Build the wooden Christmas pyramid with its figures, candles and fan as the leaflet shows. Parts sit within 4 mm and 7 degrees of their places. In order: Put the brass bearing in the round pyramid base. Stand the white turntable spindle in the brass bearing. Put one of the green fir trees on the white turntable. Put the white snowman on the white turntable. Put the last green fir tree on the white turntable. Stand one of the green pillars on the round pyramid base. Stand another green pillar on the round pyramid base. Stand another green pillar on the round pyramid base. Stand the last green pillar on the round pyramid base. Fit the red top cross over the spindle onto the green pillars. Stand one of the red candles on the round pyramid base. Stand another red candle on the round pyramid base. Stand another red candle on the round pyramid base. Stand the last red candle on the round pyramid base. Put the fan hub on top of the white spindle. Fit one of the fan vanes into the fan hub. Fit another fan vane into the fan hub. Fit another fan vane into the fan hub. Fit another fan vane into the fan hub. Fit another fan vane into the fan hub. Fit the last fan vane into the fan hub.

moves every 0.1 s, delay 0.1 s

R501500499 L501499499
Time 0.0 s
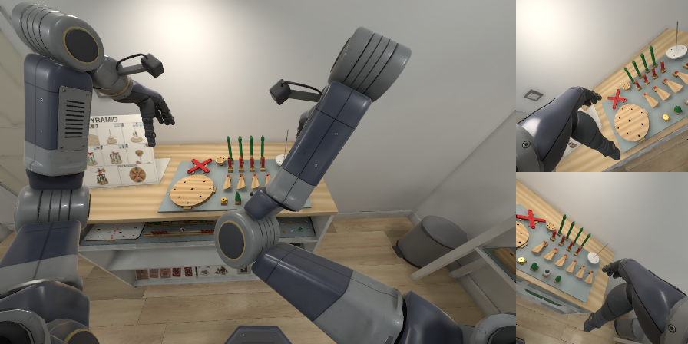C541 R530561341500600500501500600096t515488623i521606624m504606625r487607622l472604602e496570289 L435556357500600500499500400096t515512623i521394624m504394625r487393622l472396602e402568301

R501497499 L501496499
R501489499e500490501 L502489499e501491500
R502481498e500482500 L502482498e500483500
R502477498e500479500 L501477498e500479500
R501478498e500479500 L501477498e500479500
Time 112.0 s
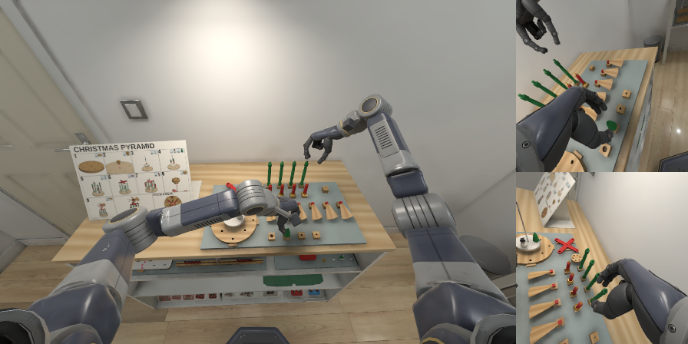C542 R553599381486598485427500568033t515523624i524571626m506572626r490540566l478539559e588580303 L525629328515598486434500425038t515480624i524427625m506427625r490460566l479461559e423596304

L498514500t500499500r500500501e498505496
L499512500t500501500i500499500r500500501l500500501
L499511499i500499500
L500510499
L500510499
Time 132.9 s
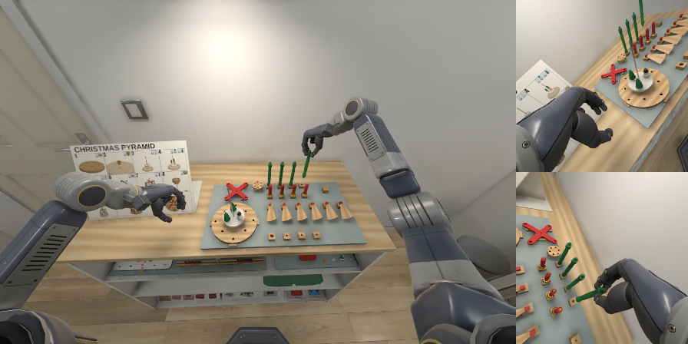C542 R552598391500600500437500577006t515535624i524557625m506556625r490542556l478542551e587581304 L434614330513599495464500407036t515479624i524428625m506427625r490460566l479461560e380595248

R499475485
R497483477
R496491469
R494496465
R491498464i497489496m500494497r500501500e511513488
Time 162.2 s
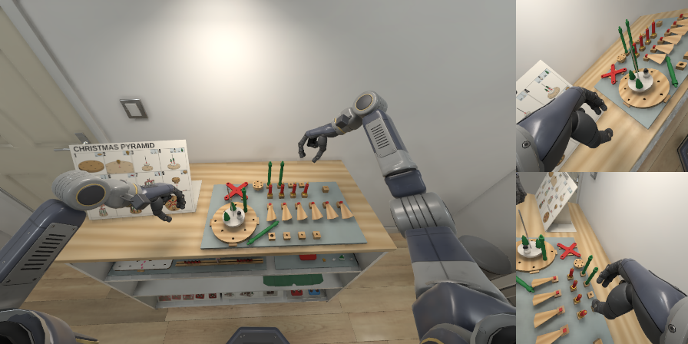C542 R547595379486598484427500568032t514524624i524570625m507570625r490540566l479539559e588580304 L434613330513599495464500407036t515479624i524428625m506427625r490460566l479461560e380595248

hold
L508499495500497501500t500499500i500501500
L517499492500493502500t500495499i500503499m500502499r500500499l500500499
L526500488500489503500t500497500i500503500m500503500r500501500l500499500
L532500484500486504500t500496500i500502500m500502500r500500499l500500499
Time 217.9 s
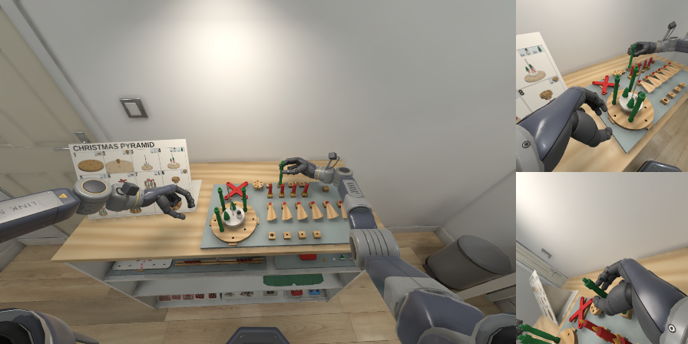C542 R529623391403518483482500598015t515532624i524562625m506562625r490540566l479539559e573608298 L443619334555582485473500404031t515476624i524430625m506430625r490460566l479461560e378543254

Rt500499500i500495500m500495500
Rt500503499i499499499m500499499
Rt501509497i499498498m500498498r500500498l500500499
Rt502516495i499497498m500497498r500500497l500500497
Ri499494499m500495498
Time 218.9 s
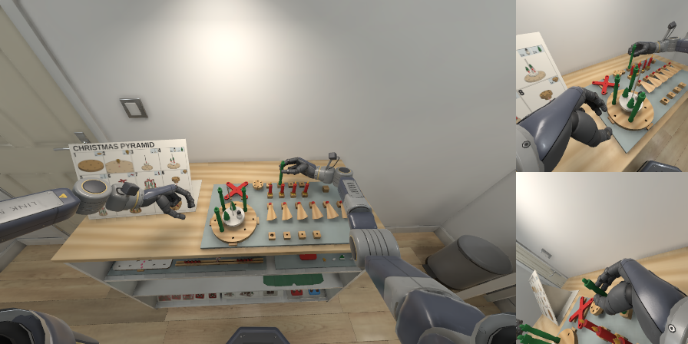C542 R529623391403518483482500598011t515534624i524560625m507561625r490540561l479540555e573608298 L443619334555582485473500404031t515476624i524430625m506430625r490460566l479461560e378543254

R500498498r500501497l500500498
R500496498
R501495498
R501496498r500501498l500501499
R501497498
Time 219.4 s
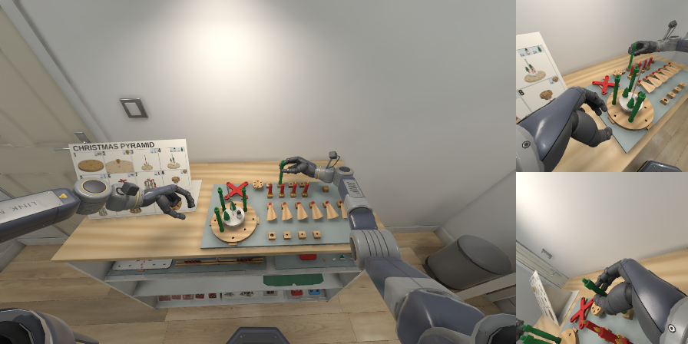C542 R529622391403518483483500598011t515534624i524560625m507561625r490541558l479540552e573608297 L443619334555582485473500404031t515476624i524430625m506430625r490460566l479461560e378543254

hold
hold
Rr499501499l500501499
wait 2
R500497499
R500495499
R501492499
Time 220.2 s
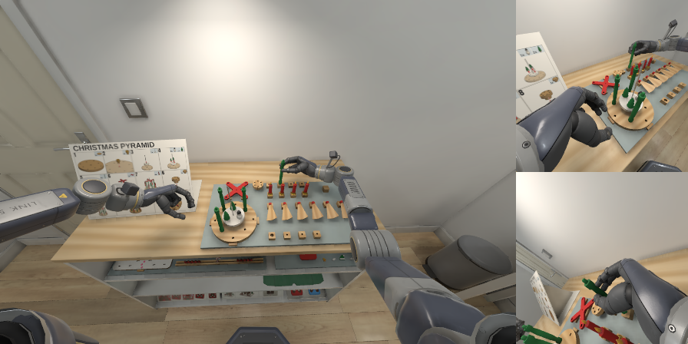C542 R529622391403518483483500598011t515534624i524560625m507560625r489542556l478542550e574608297 L443619334555582485473500404031t515476624i524430625m506430625r490460566l479461560e378543254

R501490499
R501481498
R501471497500501499500
R501467496500502499500
R501467495500502499500
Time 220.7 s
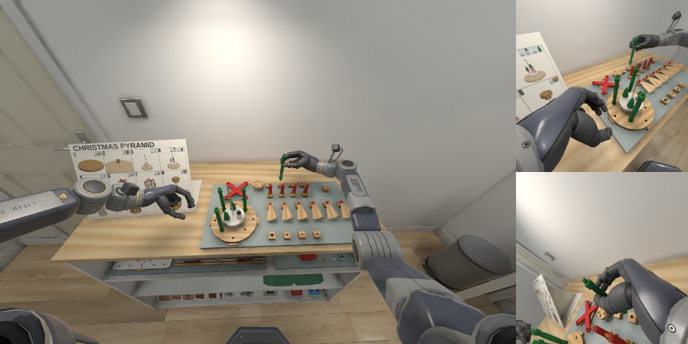C542 R529613391403519483483500599011t515534624i524560625m507560625r489542556l478542550e575609296 L443619334555582485473500404031t515476624i524430625m506430625r490460566l479461560e378543254

R500469493500502499500e508501496
R497473490501502499500
R494479484501502500500
R492485479500502500500
R490491474
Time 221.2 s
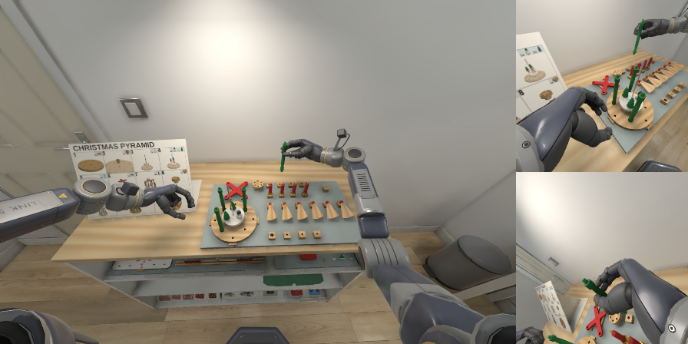C542 R528597386403521488487500599011t515534624i524560625m507560625r489542556l478542550e578612292 L443619334555582485473500404031t515476624i524430625m506430625r490460566l479461560e378543254

R488496471500501500500
R487499469500502500500
R487499468500502501500
R487502468500501501500e496517475
R486505470500501500500
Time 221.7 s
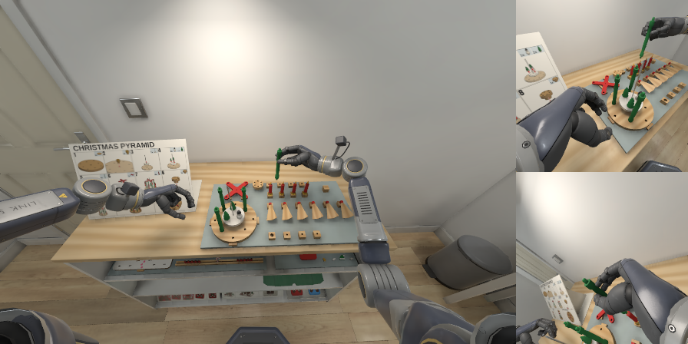C542 R519594369402521492492500600011t515534624i524560625m507560625r489542556l478542550e574622278 L441618333555582484472500404031t515476624i524430625m506430625r490460566l479461560e376542253

R485507471500502501500
R484509472
R483511472500501501500
R483512472500502501500
R483511472500502501500
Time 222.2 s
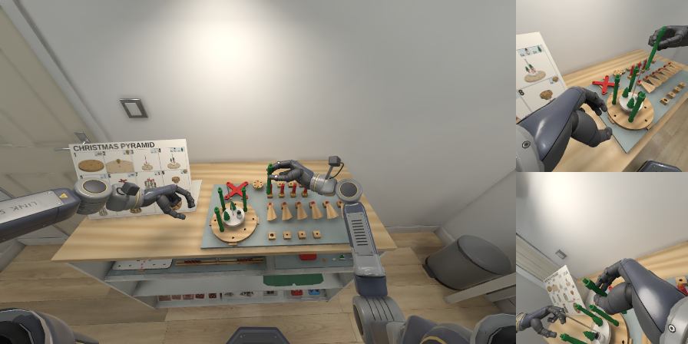C542 R509600352402519496496500600011t515534624i524560625m507560625r489542556l478542550e567633259 L441618334555582484472500404031t515476624i524430625m506430625r490460566l479461560e376542254

R483510472500501501500
R483511472501501501500
R483511473500502501500
R483512474
R482513476500501500500
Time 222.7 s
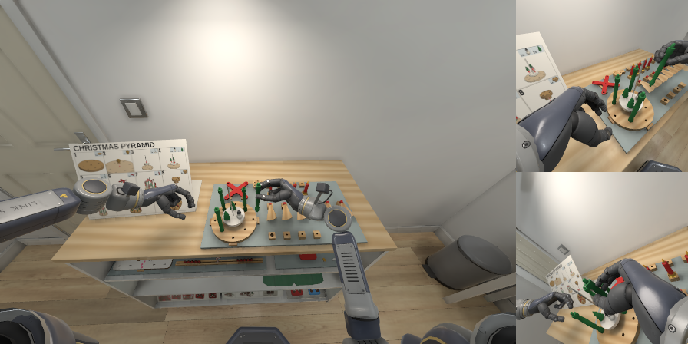C542 R500605339402518500500500600011t515534624i524560625m507560625r489542556l478542550e558636245 L441618334555582484472500404031t515476624i524430625m506430625r490460566l479461560e376542254

R480514482499501499500
R481516487
R487515493499500499500
R494512498
R499508501
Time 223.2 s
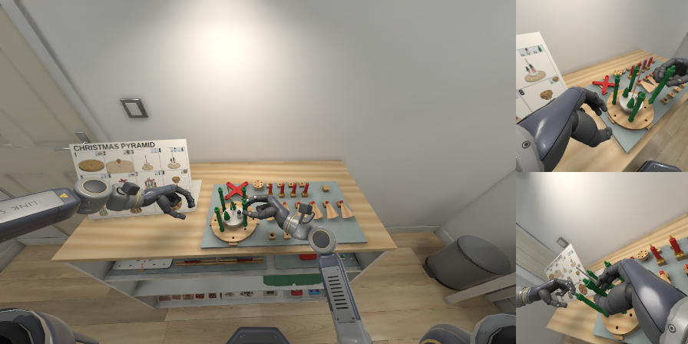C542 R490614331402519501501502600011t515534624i524560625m507560625r489542556l478542550e553637234 L441618334555582484472500404031t515476624i524430625m506430625r490460566l479461560e376542254

R501505501
R501503500
hold
Rt502512497r500501500
R501499499
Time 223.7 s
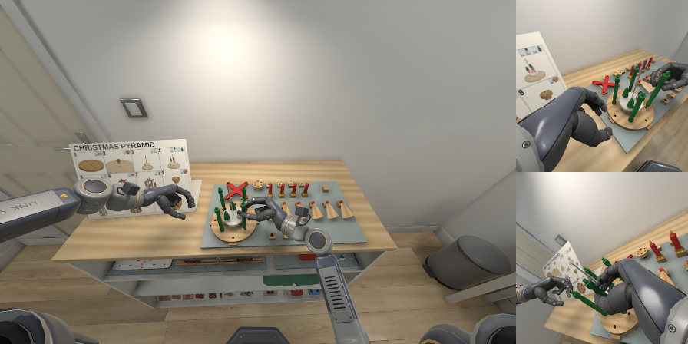C542 R489617331402519501501502600011t515534624i524560625m507560625r489542556l478542550e552637233 L441618334555582484472500404031t515476624i524430625m506430625r490460566l479461560e376542254

hold
hold
R501500499
R502501500
R502502500
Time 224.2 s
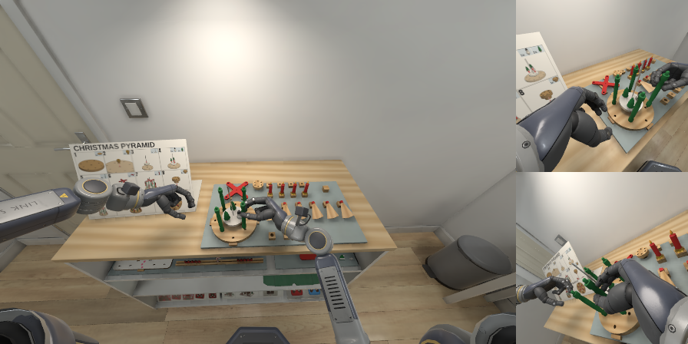C542 R489617332402519501501502600011t516534624i524560625m507560625r490543556l478542550e552637233 L441618334555582484472500404031t515476624i524430625m506430625r490460566l479461560e376542254

R502503500
R501503500
R501503501
R502503500
hold
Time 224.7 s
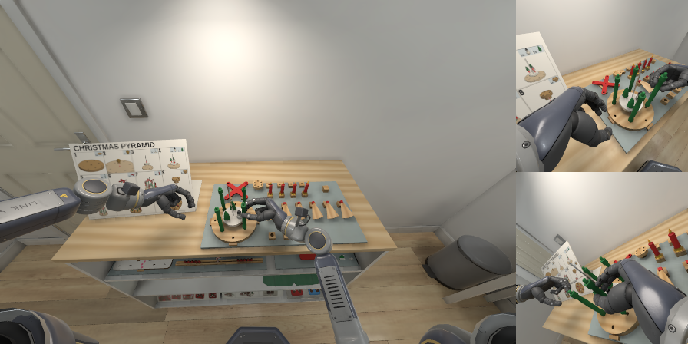C542 R490619332402519501501502600011t516534624i524560625m507560625r490543556l478542550e552637233 L441618334555582484472500404031t515476624i524430625m506430625r490460566l479461560e376542254

hold
R501500499
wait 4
R501500499
R501501499
R501502499
R501502499
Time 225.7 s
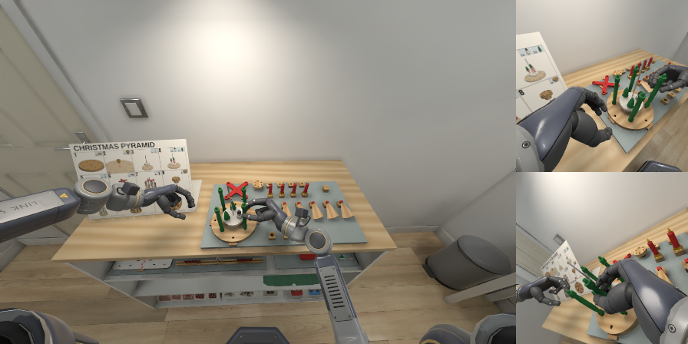C542 R490620332402519501501502600011t516534624i524560625m507560625r490543556l478542550e552636233 L441618334555582484472500404031t515476624i524430625m506430625r490460566l479461560e376542254

R501502499
R502503499
R502503499
R501503499
R501503499
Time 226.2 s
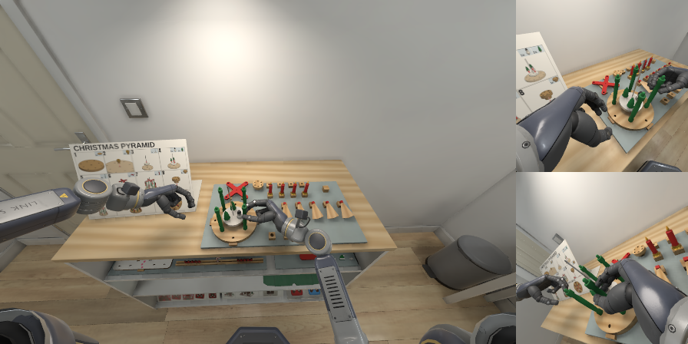C542 R490621332402519501501502600011t516534624i524560625m507560625r490543556l478542550e552636232 L441618334555582484472500404031t515476624i524430625m506430625r490460566l479461560e376542254

R501503499
R501503499
R501502498
R501502498
R501499499t500512496m499495498
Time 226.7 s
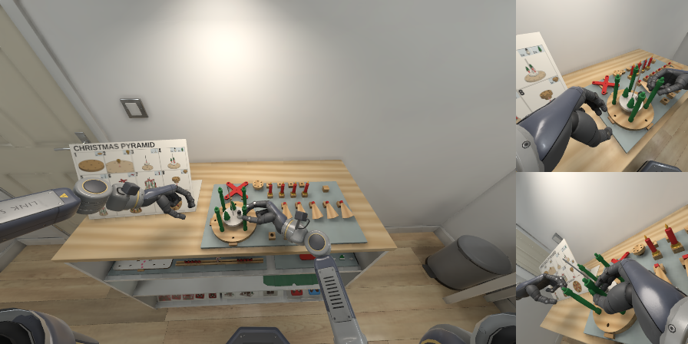C542 R490623332402519501501502600011t516534624i524560625m507560625r490543556l478542550e552636231 L441618334555582484472500404031t515476624i524430625m506430625r490460566l479461560e376542254

hold
hold
hold
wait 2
Rt500509497i499496499m500496499
Rt500503499i500499499m500499499
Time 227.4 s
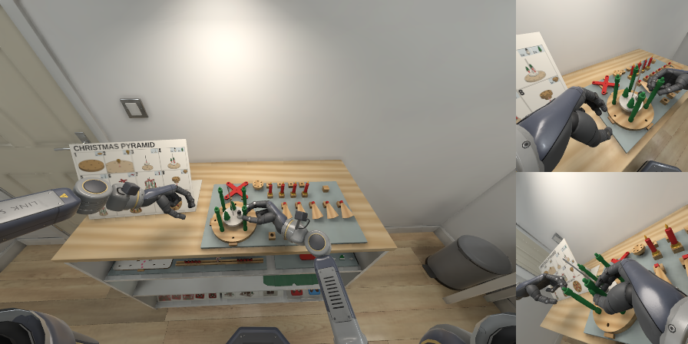C542 R490623332402519501501502600011t516534624i524560625m506560625r490543556l478542550e552636232 L441618334555582484472500404031t515476624i524430625m506430625r490460566l479461560e376542254

Rt500499500i500501500m500501500
Rt500498500i500502500m500502500
Rt500497500i500503500m500503500
Rt500496500i500504500m500504500
Rt500491500i500509500m500508500r500498503l500498504
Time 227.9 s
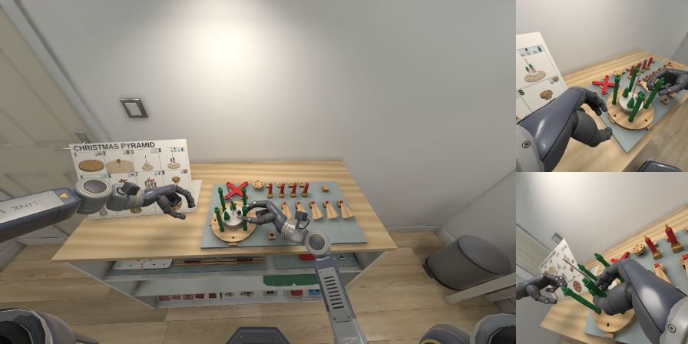C542 R490623332402519501501502600016t516531624i524562625m506562625r490543556l478542550e552636232 L441618334555582484472500404031t515476624i524430625m506430625r490460566l479461560e376542254

Rr500497504l500499503
Rm500505501r500499504l501498506
Rr500500503l501499503
Rr500500502
Rr500500502l500500502
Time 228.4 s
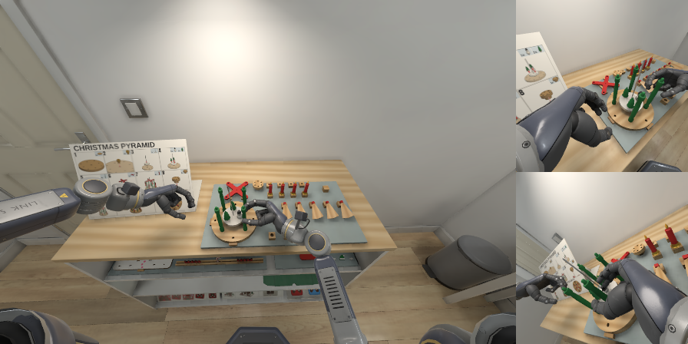C542 R490623332402519501501502600033t515523624i524571625m506571625r490541561l478539556e552636232 L441618334555582484472500404031t515476624i524430625m506430625r490460566l479461560e376542254

Rr500500502
Rr500500502
Rr500500502l500500502
R502500499r500500502
R505499499r500500502
R508498499l501500501
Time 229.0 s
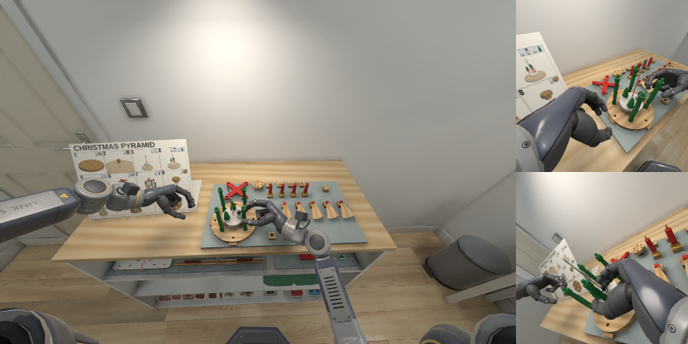C542 R491623332402519501501502600033t515522624i524571625m506571626r490541565l478539559e551636231 L441618334555582484472500404031t515476624i524430625m506430625r490460566l479461560e376542254

R513496499r500499501
R516495499
R516494500
R515493502501500499500
R514491506501497494500
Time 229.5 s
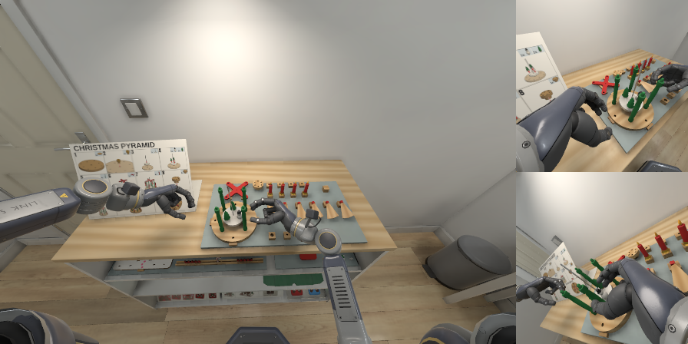C542 R498621333402520501501502600033t515522624i524571625m506571626r490540566l479539560e551636232 L441618334555582484472500404031t515476624i524430625m506430625r490460566l479461560e376542254

R514488511501494489500
R512486515502493486500
R510485516502493485500
R508486517502492484500
R506488518503492484500
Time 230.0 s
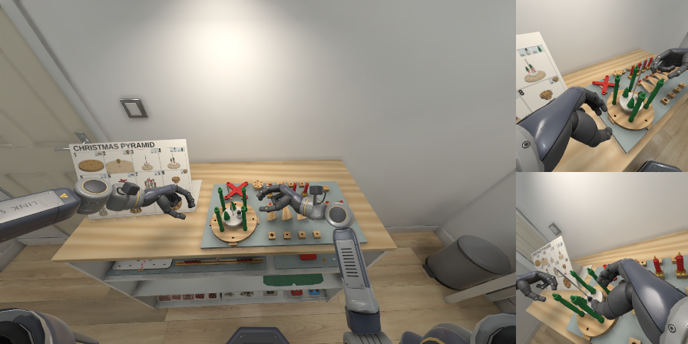C542 R504614340410542491490500599033t515522624i524571625m506571626r490540566l479539560e560636249 L441618334555582484472500404031t515476624i524430625m506430625r490460566l479461560e376542254

R502490518504492485500
R500493518504492485500
R498495518505491485500
R496497519507491486500
R494498520507491487500
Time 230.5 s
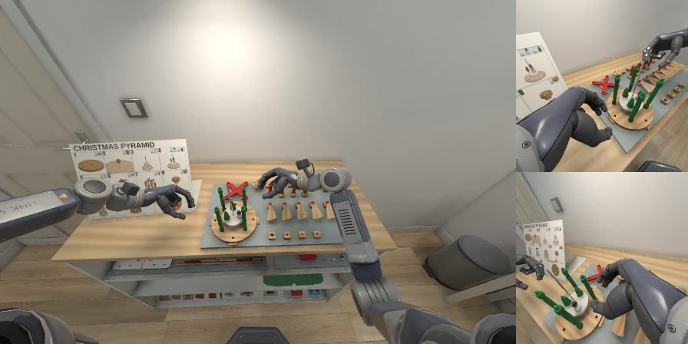C542 R505611350429567481473498596033t515522624i524571625m506571626r490540566l479539560e570626274 L441618334555582484472500404031t515476624i524430625m506430625r490460566l479461560e376542254

R492499520507491486500
R491500519507491486500
R490500518507491487500
R491500519507491487500
R491501519507491486500
